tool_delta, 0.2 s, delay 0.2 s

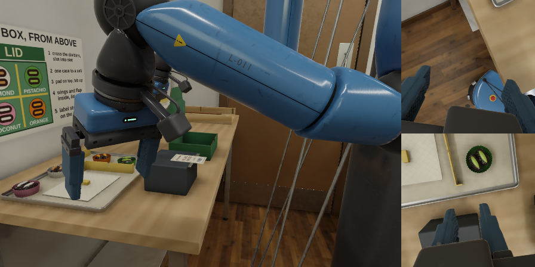R -149 148 698, -25 97 5, 19 0 98, 30. L -124 152 340, -24 94 25, 72 0 69, 94. Base. Camera 1100, 1 24 97, 100 -3 0

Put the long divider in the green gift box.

R496500514 L495500514 B500500500
